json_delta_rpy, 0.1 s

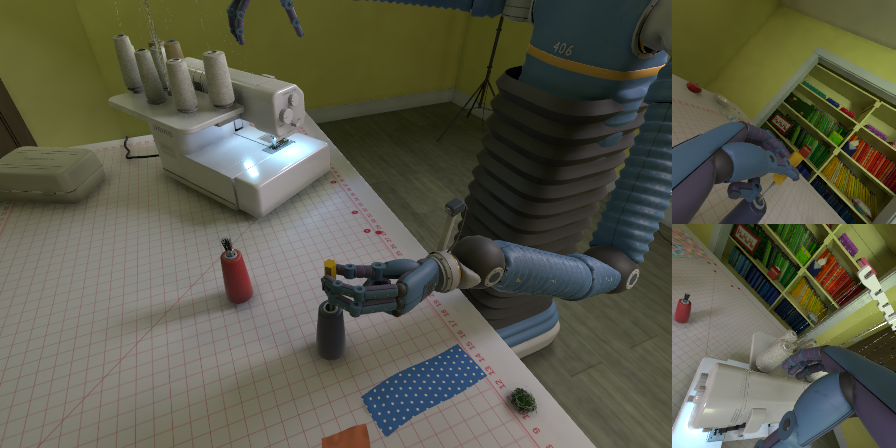R 810 -189 383, 0 0 -100, 100 0 0, 116, tips 15 -27 139, 23 111 142, 6 111 142, -11 111 137. L 874 368 184, 82 -57 3, -56 -81 -13, 14, tips 17 -47 143, 19 -77 143, 5 -75 143, -9 -28 61. Camera 1022 726 581, -29 -72 -63, -93 38 0

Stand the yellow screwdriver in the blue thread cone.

{"left": {"position": {"x": -0.2, "y": 0.0, "z": -2.0}, "grip": 0.00}}
